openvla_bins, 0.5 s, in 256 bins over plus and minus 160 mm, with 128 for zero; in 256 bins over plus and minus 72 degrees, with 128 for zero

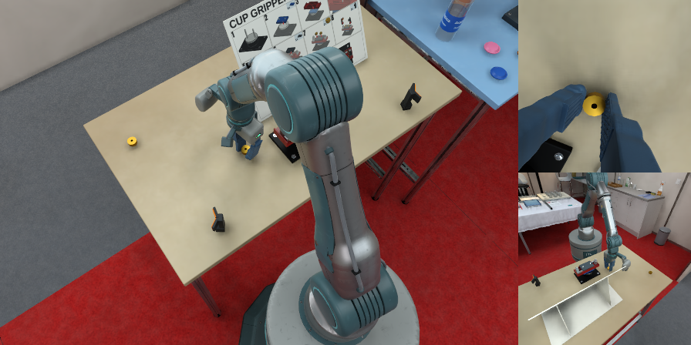R -46 -71 1128, 0 45 89, -73 -61 31, 24. Base. Camera 991, 0 -45 -89

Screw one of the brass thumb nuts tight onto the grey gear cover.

145 97 74 128 127 126 1 128 128 128
